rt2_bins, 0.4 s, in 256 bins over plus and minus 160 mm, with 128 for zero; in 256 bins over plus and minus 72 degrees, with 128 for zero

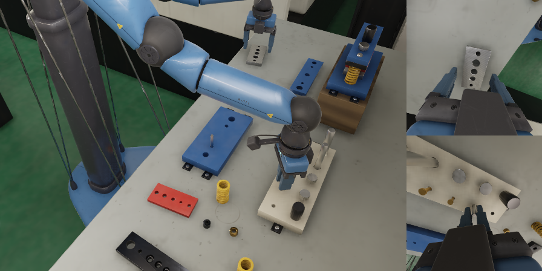R 638 -172 59, 0 0 -100, 50 -87 0, 15. L 390 387 43, 0 0 -100, -99 -14 0, 78. Base. Camera 672 -741 789, -28 63 -73, 91 41 0

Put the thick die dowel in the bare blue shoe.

0 128 128 135 128 128 128 255 128 128 128 128 128 128 43 128 128 128
